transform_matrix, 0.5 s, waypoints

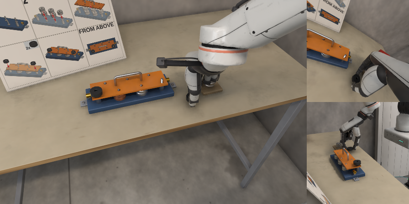R 555 71 28, -2 -1 -100, 91 -41 -1, 16, tips 21 41 177, 21 92 178, 10 64 89, -14 61 79, -31 59 72. Camera 139 359 507, 65 -25 -72, -36 -93 0
matrix: 0.411 0.911 -0.016 0.555 0.911 -0.412 -0.010 0.071 -0.016 -0.010 -1.000 0.028; gripper: 0.016; thumb: 0.021 0.041 0.177; index: 0.021 0.092 0.178; middle: 0.010 0.064 0.089; ring: -0.014 0.061 0.079; little: -0.031 0.059 0.072

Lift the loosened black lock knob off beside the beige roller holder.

matrix: 0.411 0.911 -0.016 0.555 0.911 -0.411 -0.011 0.072 -0.016 -0.010 -1.000 0.024; gripper: 0.001; thumb: 0.022 0.050 0.174; index: 0.023 0.082 0.176; little: -0.030 0.059 0.073
